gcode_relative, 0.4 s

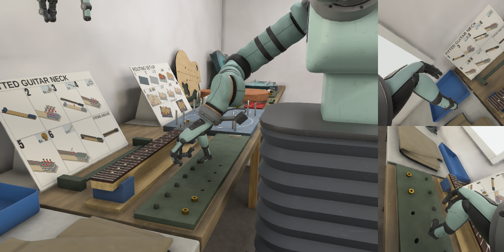R 314 88 53, 1 0 -100, 78 63 0, 28, tips 13 11 91, 13 67 92, 6 36 63. L 501 255 389, 0 0 -100, -100 0 0, 70, tips 12 2 105, 18 -80 105, 3 -81 105. Base. Camera 77 774 329, 32 -92 -24, -94 -33 0

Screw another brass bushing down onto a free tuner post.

T1 G91 G1 X-26.0 Y58.1 Z-6.9 A0.3 B0.1 C14.4 S27.7
